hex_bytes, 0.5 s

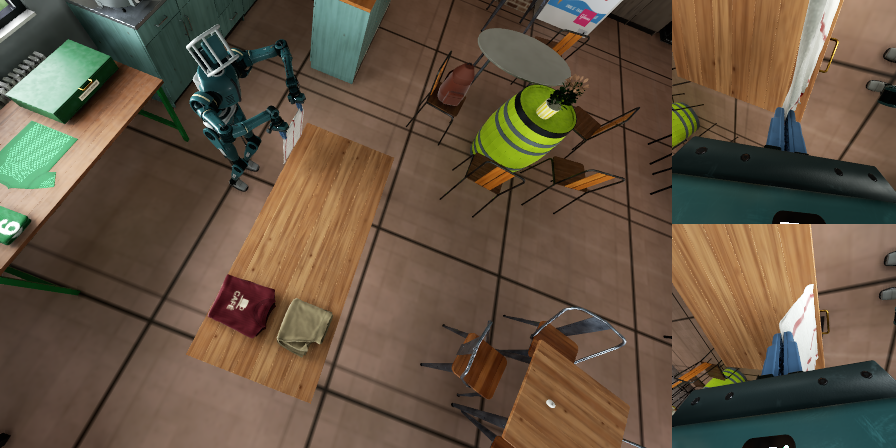R -110 1586 1192, 32 94 -12, -88 34 34, 3. L -14 1589 1441, 31 94 -11, -89 33 33, 2. Base. Camera 2724, 14 93 35, 99 -15 0

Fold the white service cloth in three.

800800800800800800FFF800800800800800800FDB800800800
